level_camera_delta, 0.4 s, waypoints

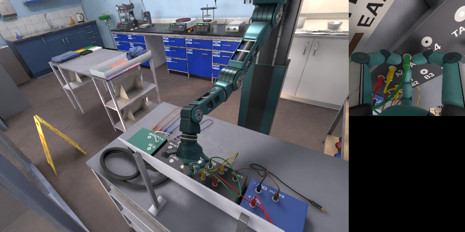R -2 615 435, 4 100 -3, 37 2 93, 24, tips 0 -20 136, 17 10 137, -17 10 137. Base. Camera 1503, -7 60 79, 99 12 0

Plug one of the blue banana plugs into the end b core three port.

R500484500500500500501t500500500i500501500m500500500
